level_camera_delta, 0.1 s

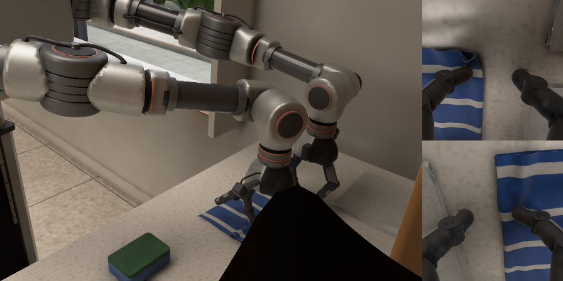R 131 506 617, 0 100 0, -73 0 69, 37, tips 0 -28 145, 23 103 129, 0 27 147, -23 94 136. L 245 507 740, 0 100 0, 73 0 -69, 38, tips 0 28 145, 23 -102 129, 0 -27 146, -23 -103 129. Base. Camera 535, 2 47 88, 100 -5 0

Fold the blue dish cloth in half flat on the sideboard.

R495485501500500500526t500485500i500500500m500514500r500504496 L496484504500500500526t500514500i500500500m500486500r500500500 B500500500
